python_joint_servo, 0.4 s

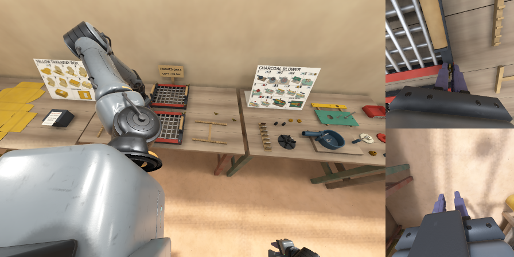R joints 59 11 -80 43 -69 -23 115, 554 -130 771, 0 -1 -100, 0 -100 1, 24. L joints 59 125 -134 88 -19 19 117, -114 711 877, 1 1 -100, -85 53 0, 13. Torso joints 487. Base. Head 85 58. Camera 166 69 1606, 5 53 -85, 100 -9 0
right.servo_j([1.024, 0.184, -1.388, 0.745, -1.198, -0.408, 2.003])
right.gripper.move(0.024)
left.servo_j([1.032, 2.177, -2.346, 1.527, -0.336, 0.336, 2.036])
left.gripper.move(0.013)
torso.move(0.487)
base.move(0.000, 0.000, 0.000)
head.move(1.482, 1.011)

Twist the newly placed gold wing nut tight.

left.servo_j([1.006, 2.163, -2.351, 1.528, -0.304, 0.343, 1.946])
left.gripper.move(0.000)
